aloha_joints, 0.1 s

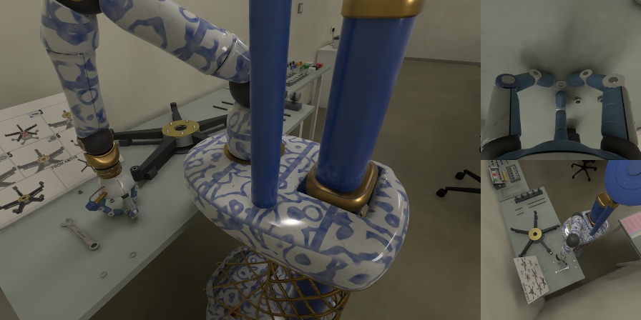R joints -57 49 -18 120 47 18 5, 347 250 779, 1 -1 -100, 100 -8 1, 24, tips 0 -20 132, 17 10 132, -17 10 132. Torso joints 576. Base. Camera -230 452 1296, 49 -66 -56, -82 -58 -3
[-0.998, 0.859, -0.314, 2.089, 0.815, 0.315, 0.083, 0.17, 0.000, -0.020, 0.132, 0.017, 0.010, 0.132, -0.017, 0.010, 0.132, 0.576, 0.000, 0.000, 0.000]

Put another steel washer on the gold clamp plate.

[-0.987, 0.868, -0.301, 2.087, 0.822, 0.303, 0.076, 0.16, 0.000, -0.018, 0.132, 0.016, 0.009, 0.132, -0.017, 0.010, 0.132, 0.576, 0.000, 0.000, 0.000]
